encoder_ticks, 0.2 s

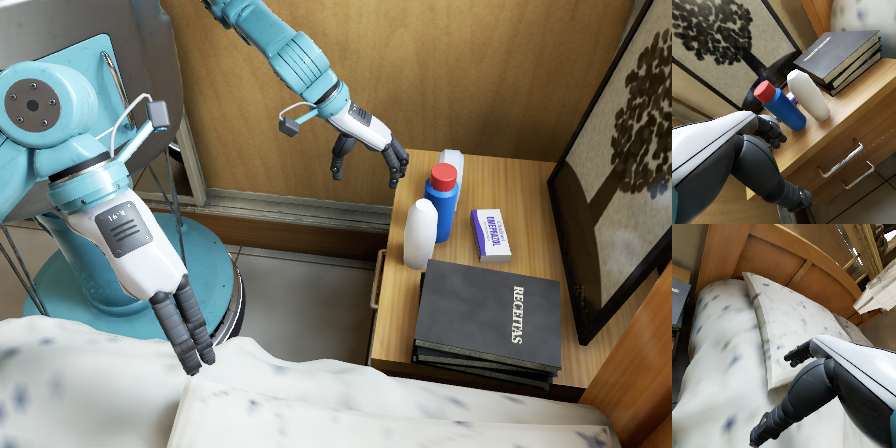R joints 77 8 -62 114 25 -115 71, 524 2 493, 0 0 -100, 100 0 0, 96, tips 15 -12 123, 21 106 124, 4 106 125. L joints -26 22 15 142 -3 -76 56, 324 392 304, 0 -2 -100, -70 -71 1, 78, tips 15 0 124, 21 -93 126, 4 -94 125. Torso joints 118. Camera 878 -39 971, -56 37 -75, 58 82 -2
2921,2139,1344,3345,2329,739,2853,96,15,-12,123,21,106,124,4,106,125,1758,2300,2216,3660,2013,1179,2684,78,15,0,124,21,-93,126,4,-94,125,118

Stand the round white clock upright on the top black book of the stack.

2922,2139,1345,3346,2329,737,2853,96,15,-12,123,21,106,124,4,106,125,1778,2356,2355,3677,2177,1094,2663,79,15,0,124,21,-93,126,5,-94,125,117
